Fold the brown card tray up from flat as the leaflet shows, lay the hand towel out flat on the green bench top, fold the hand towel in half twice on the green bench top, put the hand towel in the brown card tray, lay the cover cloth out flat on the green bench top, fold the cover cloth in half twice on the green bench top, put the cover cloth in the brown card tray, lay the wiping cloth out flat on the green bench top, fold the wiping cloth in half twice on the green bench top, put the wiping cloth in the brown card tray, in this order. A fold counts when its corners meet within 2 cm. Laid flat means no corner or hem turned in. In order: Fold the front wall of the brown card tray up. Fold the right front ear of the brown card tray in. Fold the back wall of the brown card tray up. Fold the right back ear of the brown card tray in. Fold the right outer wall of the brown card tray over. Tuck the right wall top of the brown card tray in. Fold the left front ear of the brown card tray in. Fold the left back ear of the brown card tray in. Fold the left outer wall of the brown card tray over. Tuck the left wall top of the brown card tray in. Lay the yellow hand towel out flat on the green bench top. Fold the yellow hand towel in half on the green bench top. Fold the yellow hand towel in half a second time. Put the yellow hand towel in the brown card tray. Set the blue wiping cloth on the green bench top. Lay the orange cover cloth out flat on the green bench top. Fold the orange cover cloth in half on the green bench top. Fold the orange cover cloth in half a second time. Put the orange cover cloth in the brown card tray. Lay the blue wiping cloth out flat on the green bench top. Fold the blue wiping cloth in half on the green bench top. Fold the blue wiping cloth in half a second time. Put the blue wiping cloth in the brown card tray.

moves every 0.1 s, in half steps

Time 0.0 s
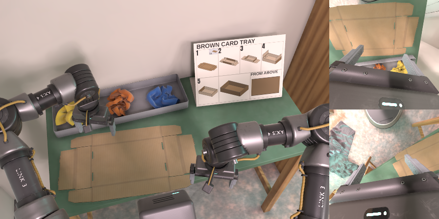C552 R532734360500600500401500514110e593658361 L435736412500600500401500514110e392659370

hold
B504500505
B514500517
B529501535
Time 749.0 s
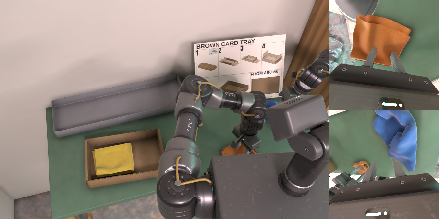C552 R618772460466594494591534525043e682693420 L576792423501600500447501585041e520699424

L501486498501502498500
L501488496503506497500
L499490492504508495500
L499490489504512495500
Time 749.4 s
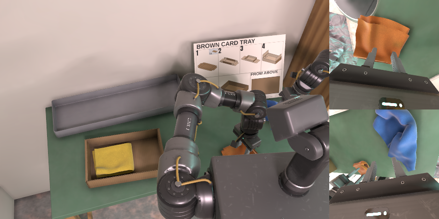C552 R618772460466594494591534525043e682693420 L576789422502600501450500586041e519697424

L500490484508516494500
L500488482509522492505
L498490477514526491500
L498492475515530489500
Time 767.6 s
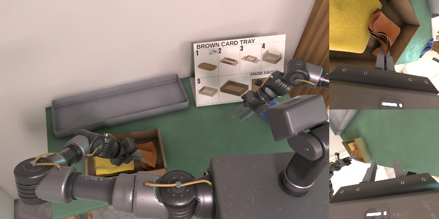C552 R568760444438577486576564513043e666703426 L469782411553580527572440537003e411692343

L479516482507500485500
L479518482506500487500
L483514486508500488500
L485510490506500490500
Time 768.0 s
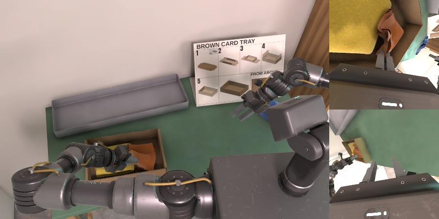C552 R567760443438577486576564513043e666703426 L465785408560574531566432533003e410693338

L487508491505500491500
L488506492502500494500
L494502495501500496500
hold
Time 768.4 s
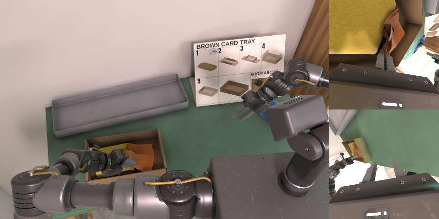C552 R567760444438577486576564513043e666703426 L463786406563570533562429532003e410694337

hold
hold
hold
L497500497496500507500
L494500495494500513500
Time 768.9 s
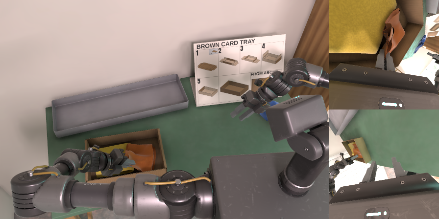C552 R567760444438577486576564513043e666703426 L462786406562572531564431533003e410694337

L492500493493500518500
L494502492491500516514
L498500496492500512506
L503498500498500506515
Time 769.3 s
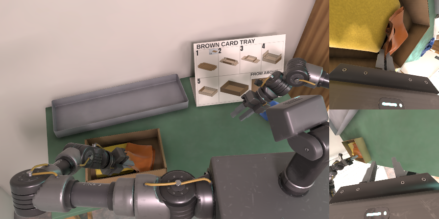C552 R568760443438577486576564513043e666703426 L461786405555579528570438536003e410693337

L507496504
L510494504500500500518
L510492504
L507494504
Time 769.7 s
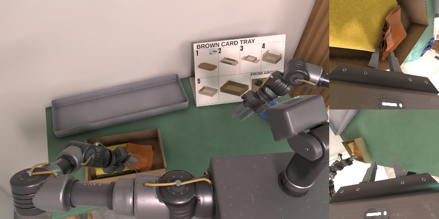C552 R568760444438577486576564513043e666703426 L463785406554579528571439536026e410693337

L497496500499500502500
L487498494497500503505
L478498489498500506500
L475496489498500506503
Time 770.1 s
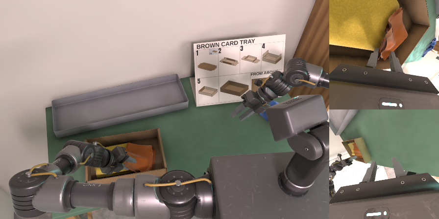C552 R567760444438577486576564513043e666703426 L460785405552581527572441537034e410693336

L471492491496500510500
L468490491494500513500
L473482492493502515500
L478470494491502516505
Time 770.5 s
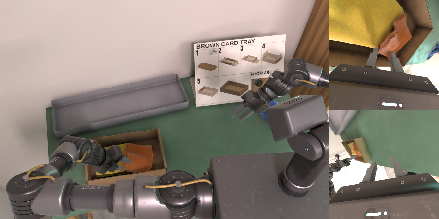C552 R567760444438577486576564513043e666703426 L454782403545586523577449539039e410692334

L483454496491506519500
L485444495492508522500
L492444501490510523500
L496448505490510523500
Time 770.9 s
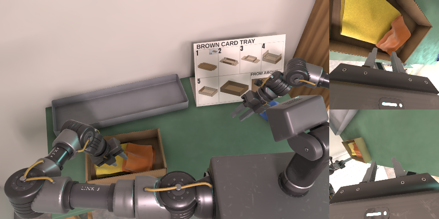C552 R568760443438577486576564513043e666703426 L452771402532593516586464537039e410690335

L506454511490510523500
L515462513492510522504
L522468517491510519500
L528474519493510518500
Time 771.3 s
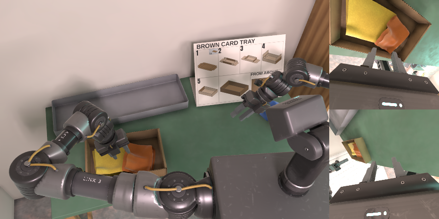C552 R568760444438577486576564513043e666703426 L455764405520598509592478533043e411687346

L531480522494508516497e518476574
Re503496500 L534486522494508513500
L531488519496506510500
L530490518496506507500e521472555
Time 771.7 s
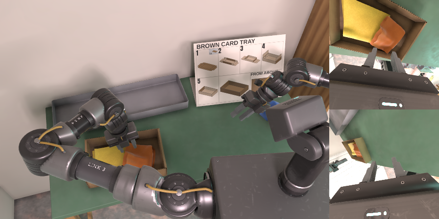C552 R568760444438577486576564513043e667702426 L461761410511599505595488529040e415682360

L525494514496506507500
L522492511496506507500
L515496507e512484526
hold
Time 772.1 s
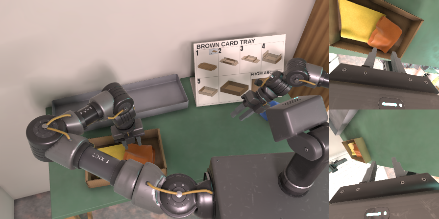C552 R568760444438577486576564513043e666702426 L465760412508600503596492526040e418678368

hold
hold
hold
hold
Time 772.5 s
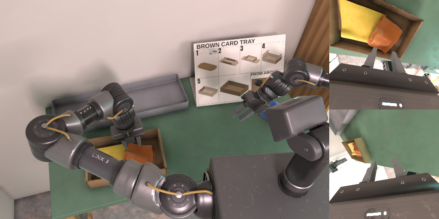C552 R567760443438577486576564513043e666702426 L465760412508600503596492526040e418677368

R518500500502500494500 L516498506501500498500e505490510
R534502500503500487500 L531496513503500497500
R547502501506500481500 L544494520502502494500e516484530
R554506502507498480503 L553494522504502493500
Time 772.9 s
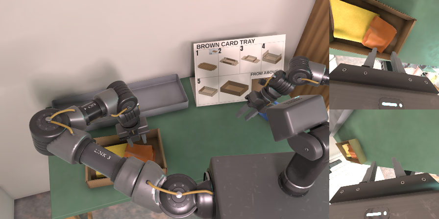C552 R574761444445583489581556515043e668699426 L471759414511599504596489525040e420675372

R563504504508498475500 L561492527505502491500
R568506504509498471494 L570492529505502491500
R575506505509496468500 L583492532505502488500e532490549
R583510506509496468500 L592494535506502487500
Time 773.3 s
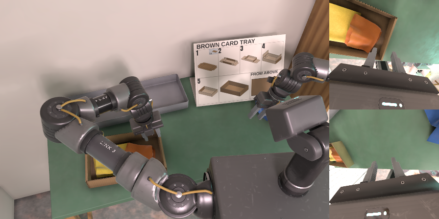C552 R588762445462592493590538519040e670692426 L486758421517598507595481523040e425674381

R587510507509496468500e510458498 L603496534507504485500
R586508508509496471500e510440495 L610498532509504484500
R583508508508496473500e505432494 L614500530509504481500
R578510507507498474500 L613504529509504481500
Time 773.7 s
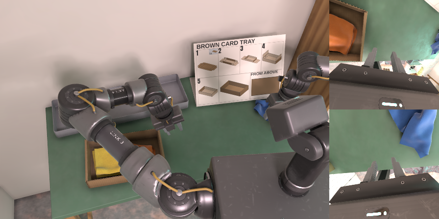C552 R606764446481598498595518524040e672682425 L508758427528595512593470520040e434674393

R570506508504498477500e504468495 L607502529509504484500
R564504508501498480500e501470496 L600500528509502484500
R557506507502498483500e498468496 L591504523509502484500
R549506505502498486500 L581508517507502485500
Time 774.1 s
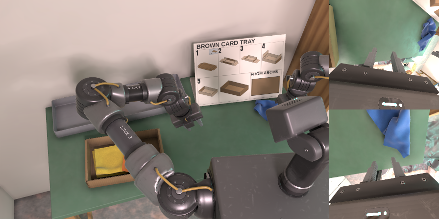C552 R617766448493600500597507525040e673676423 L526759432537591516590460516040e444678402

R536502505501498490500 L568504517508502488500
R530504502499500492500 L556508515506502490500
R524504503500500494500 L551506515505502491500e528512522
R520504501 L543504511504502493500
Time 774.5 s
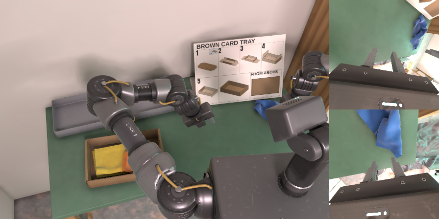C552 R624766449499600500597501525040e674675423 L539760435545587519587453513040e450682408

R510502501500500497500 L526500507
R504502498
hold
hold
